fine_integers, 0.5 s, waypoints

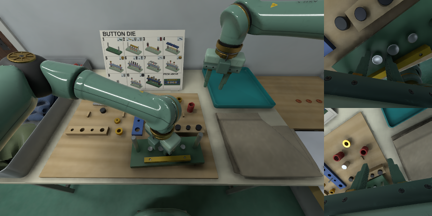R 543 -193 190, 0 0 -100, -26 -97 0, 44. L 359 -1 50, 0 0 -100, -72 -70 0, 34. Base. Head 0 50. Camera 173 0 498, 64 0 -77, 0 -100 0
54291,-19302,19034,-31138,4154,5,4361,35926,-75,5029,-28914,12226,100,3367,0,0,0,-20,8742

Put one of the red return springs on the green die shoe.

55736,-14793,10790,-31135,4146,0,4361,37742,1986,10921,-28934,12244,37,4114,23,-29,-4,-30,8742
